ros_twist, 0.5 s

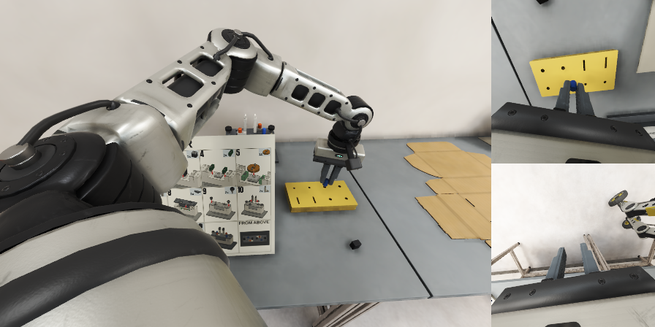R 460 -422 232, 0 0 -100, -88 48 0, 28. L 522 233 94, 0 0 -100, -57 82 0, 13. Base. Head 52 41. Camera 92 66 503, 46 59 -66, 79 -61 0

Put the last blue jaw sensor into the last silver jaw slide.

right_twist: {linear: {x: 0.000, y: 0.000, z: 0.000}, angular: {x: 0.00, y: 0.00, z: 0.00}}
right_gripper: {position: 0.028}
left_twist: {linear: {x: -0.045, y: 0.241, z: 0.123}, angular: {x: 0.01, y: 0.00, z: 1.26}}
left_gripper: {position: 0.000}
cmd_vel: {linear: {x: 0.000, y: 0.000}, angular: {z: 0.000}}
head: {pan: 0.00, tilt: 0.00}
